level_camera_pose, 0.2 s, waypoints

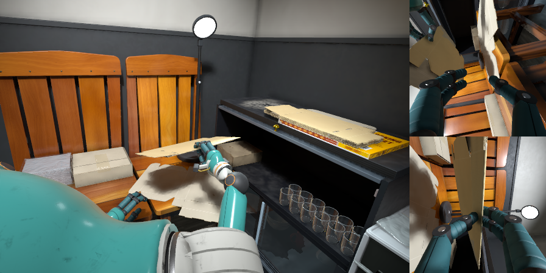R -2 359 771, -48 -5 88, 1 -100 -5, 0, tips 0 -7 143, 12 8 146, -12 8 146. L -195 514 634, 44 11 89, -25 97 1, 39, tips 0 29 146, 12 -27 146, -12 -28 147. Base. Camera 626, 2 37 93, 100 -5 0
R500590443452495588501400495000t500500500i500500500m500500500 L451629408544511589475597501039t500500500i500500500m500500500 B500500500

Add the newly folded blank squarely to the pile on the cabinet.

R501576441463491592502400491000t500517491i500485493m500486493 L452627408539513591460592504039t500501500i500500501
